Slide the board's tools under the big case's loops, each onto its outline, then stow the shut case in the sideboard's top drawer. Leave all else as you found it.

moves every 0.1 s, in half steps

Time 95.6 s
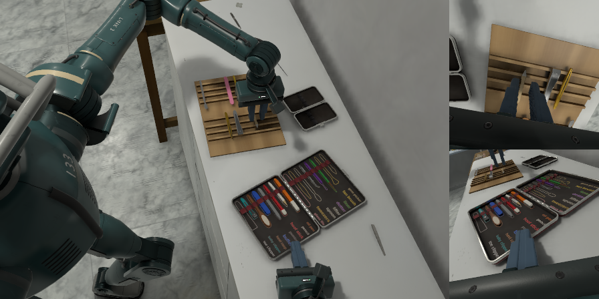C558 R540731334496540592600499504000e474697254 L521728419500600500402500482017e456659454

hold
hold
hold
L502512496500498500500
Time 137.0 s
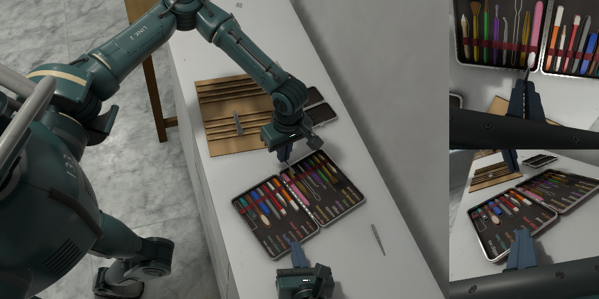C558 R540732334496540592600500504000e474697254 L538726385505600492411501455004e478652439

L577502417496490498500e568492419
L577502414496490498500
L572506421496490498500
L563514431496492498500
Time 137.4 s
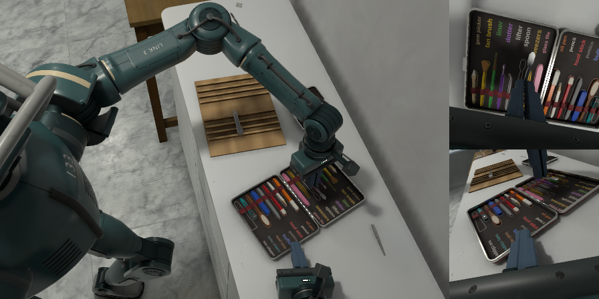C558 R540732334496540592600500504000e474697254 L554727368506599490414500448004e492653421

L538528458497494497500
L516538485
L504528502
hold
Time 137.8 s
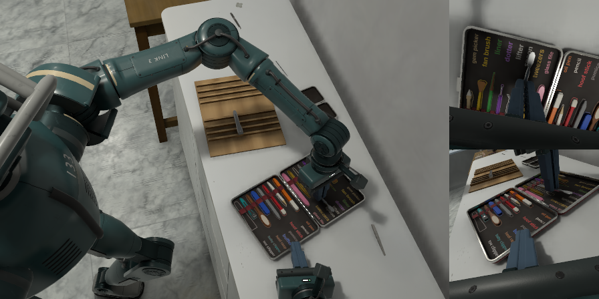C558 R540732334496540592600500504000e474697254 L557733364508599489415501447004e496657415

L501500502
hold
hold
L498506504
L496510508
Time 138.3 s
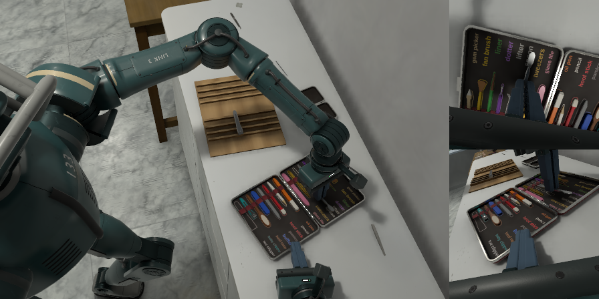C558 R540732334496540592600500504000e474697254 L557733365508599489415501447004e495657415

L494510512
L493506513
L493504513
L493502513
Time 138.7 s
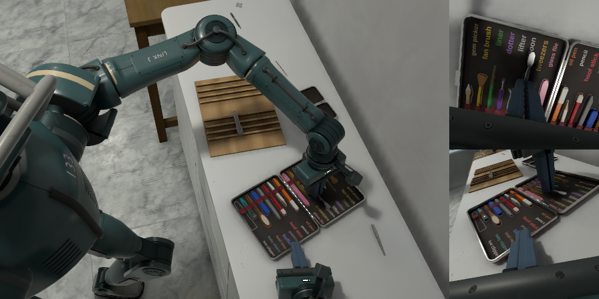C558 R540732334496540592600500504000e474697254 L555734368508599489415501447004e494657418

L494500512
L495500509
L497500505
L498500504501500502510
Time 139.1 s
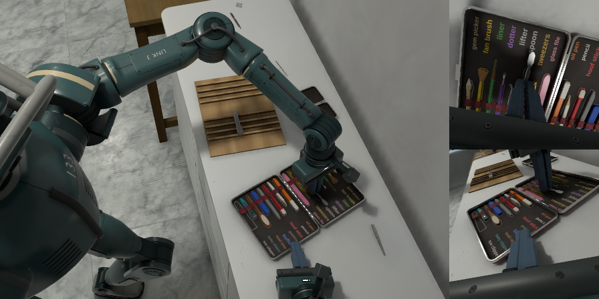C558 R540732334496540592600500504000e474697254 L554734369508599489415501447004e493657420

L501500502501500502506
hold
hold
L500502500
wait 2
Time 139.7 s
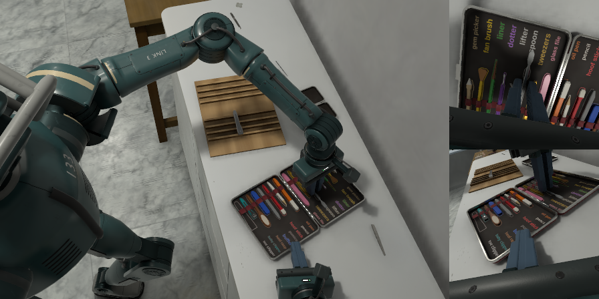C558 R540732334496540592600500504000e474697254 L554734369508599490415501447010e493657420

L510502484500500500490e507498484
L519500466e515500467
L526500456e522502451
L529500453
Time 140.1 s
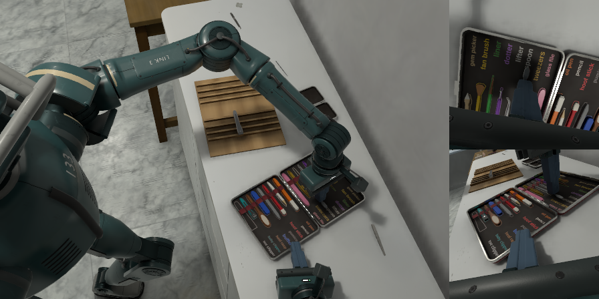C558 R540732334496540592600500504000e474697254 L558734363507599490415501447000e496657414

L529500456
L524502463
L517502473498498501500
L512502483
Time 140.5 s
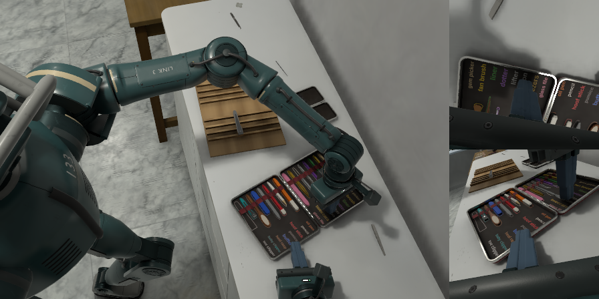C558 R540732334496540592600500504000e474697254 L563734355507599489416500446000e500659404

L505506491
L503510497
L501508502
L498504507
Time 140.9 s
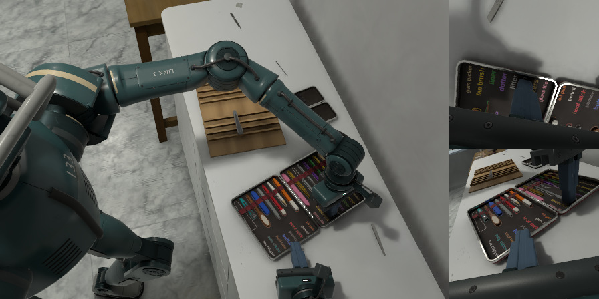C558 R540732334496540592600500504000e474697254 L563736355507599489416500446000e500661403

L491502515
L486502521
L485502525
L486500524
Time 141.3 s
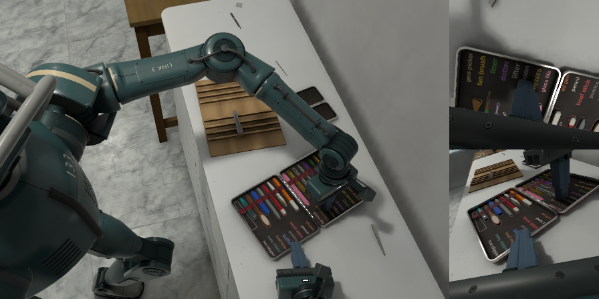C558 R540732334496540592600500504000e474697254 L560736359507599489416500446000e499660408

L490500519
L493502513500500500500
hold
hold
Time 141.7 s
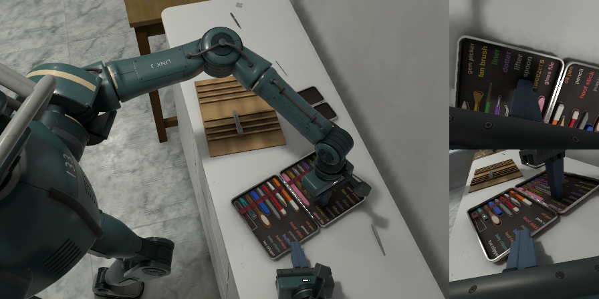C558 R540732334496540592600500504000e474697254 L559736361507599489416500446000e497659411

hold
L502482499
L500462500500502500522e497472503
L484450518502504499500e486462527
L463456543503508500500
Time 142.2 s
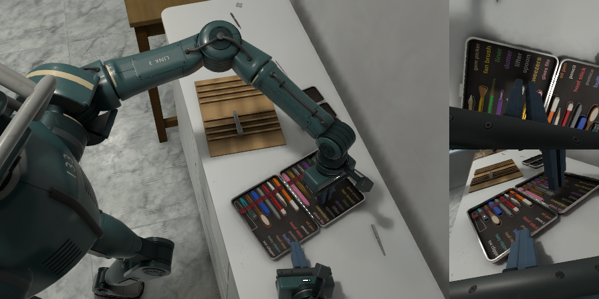C558 R540732334496540592600500504000e474697254 L558729363508599489415501448012e496655413

L445472565504510502500
L435488576505514503500
L429500581507514505500
L429500581505514503500e444492574
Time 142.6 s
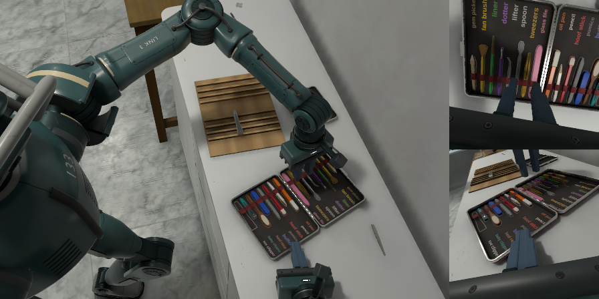C558 R540732334496540592600500504000e474697254 L545726377505600492411501455022e486652429

L430500582505514503500
L430500582505514503500
L430500582505514503500
L431500580505516503500
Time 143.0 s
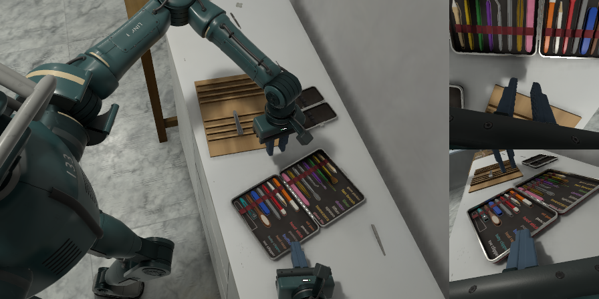C558 R540732334496540592600500504000e474697254 L532725392503600495407501463022e472653444

L431500580507516505500
L432500581507514505500
L435502579507512502500
L442506568507512502500
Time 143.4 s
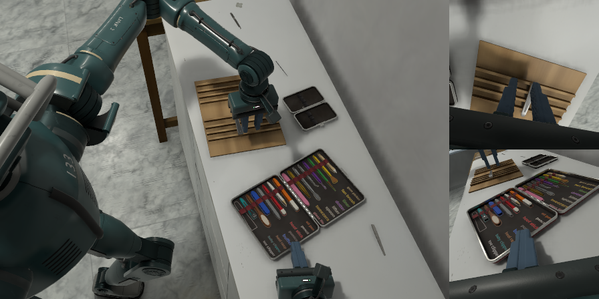C558 R540732334496540592600500504000e474697254 L515725411501600499403501475022e454658455

L461518544504508502500
L481526524501504502500
L492522509
hold
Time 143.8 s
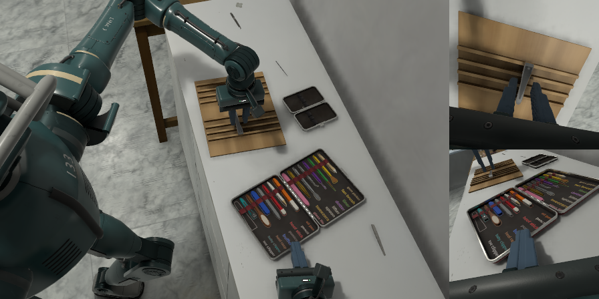C558 R540732334496540592600500504000e474697254 L509729417500600501402500479022e447662458

hold
hold
hold
L503510495
L504520492
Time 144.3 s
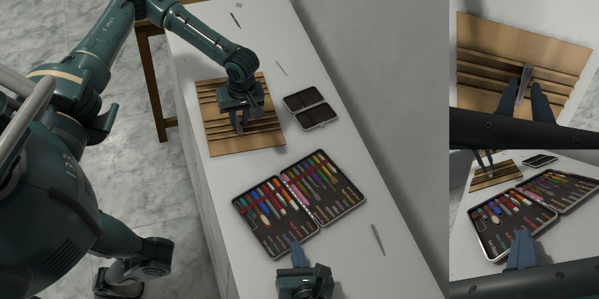C558 R540732334496540592600500504000e474697254 L510730417500600501402500479022e447662458

L504522492
L503516495500502500500
L500510497
hold
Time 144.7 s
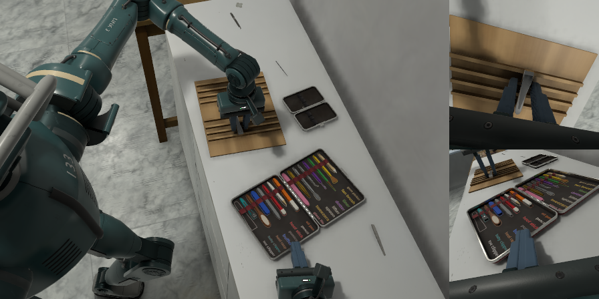C558 R540732334496540592600500504000e474697254 L510733416500600501402500480022e449661457

hold
L503500500500500500478
hold
hold
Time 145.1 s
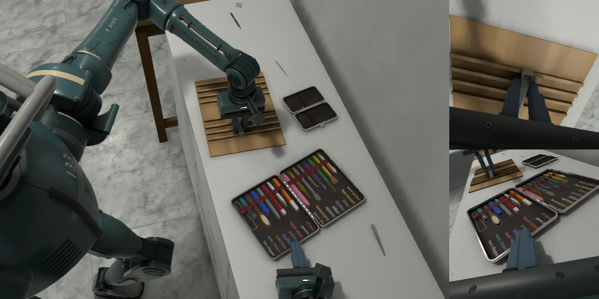C558 R540732334496540592600500504000e474697254 L510733416500600501402500480013e449661457

L500500500
L500498500
L500480500
L501462492498498501500
L504458461494494499500
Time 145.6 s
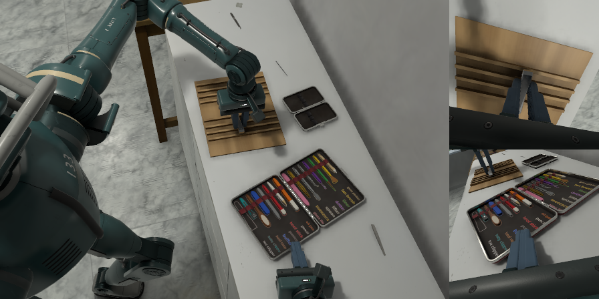C558 R540732334496540592600500504000e474697254 L510731416500600501402500479012e449661457

L509468426493490498500
L513482405492488496500e552476478
L514492396489488496500e560472469
L514498393486486496500
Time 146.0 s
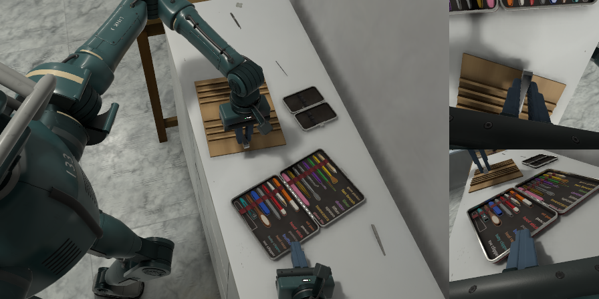C558 R540732334496540592600500504000e474697254 L512725397502600495404501471012e459657453

L514498393488486494500
L513500392489486496500
L513500392489486496500
L514500393488486494500
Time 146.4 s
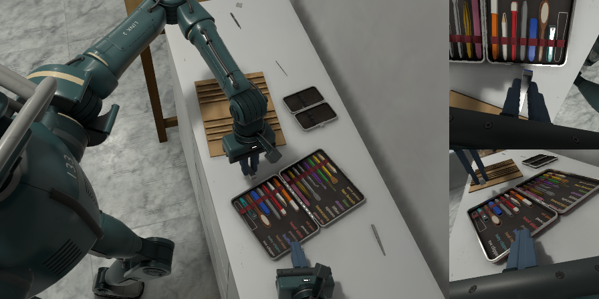C558 R540732334496540592600500504000e474697253 L515725375506599488408501461012e472653444

L514500396488486494500e558486445
L514498393486486496500e558484438
L515500395488486494500
L513506405489488496500
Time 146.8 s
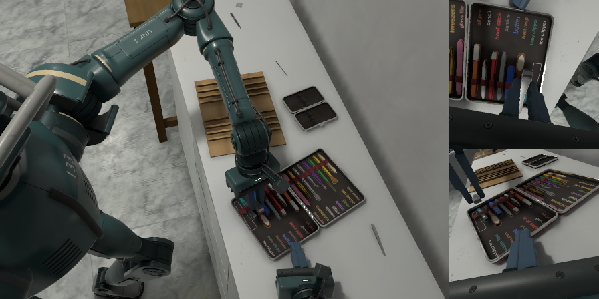C558 R540732334496540592600500504000e474697254 L518725353512597481412501452012e485650431

L510514420490490498500
L508526452
L503534482
L502524499
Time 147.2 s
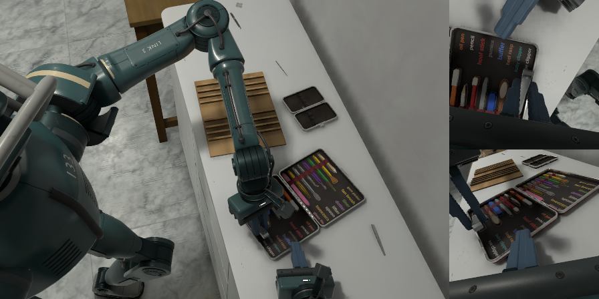C558 R540732334496540592600500504000e474697254 L520730342514596477414500448012e491653423

hold
L501502502
hold
hold
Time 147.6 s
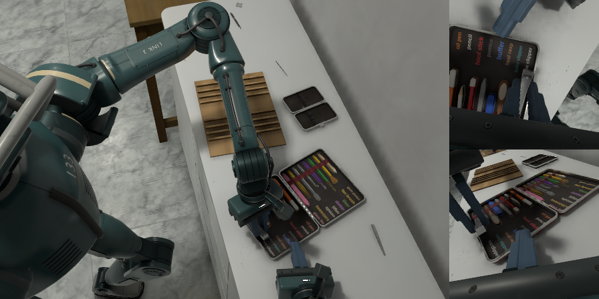C558 R540732334496540592600500504000e474697254 L520731342514596477414500448012e491653423

L497506503500502497500
L492510506500506497500
L490510510
L493504513
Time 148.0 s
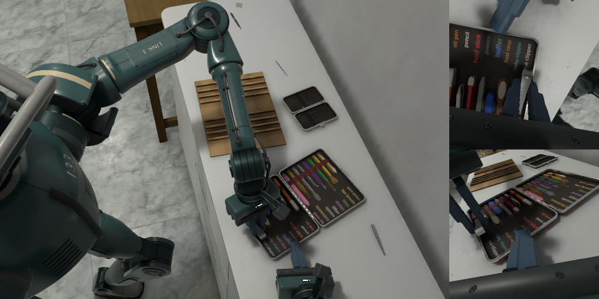C558 R540732334496540592600500504000e474697254 L518732343515596477413501451012e490654424

L493502513
L494500512
hold
L500500503500500500510
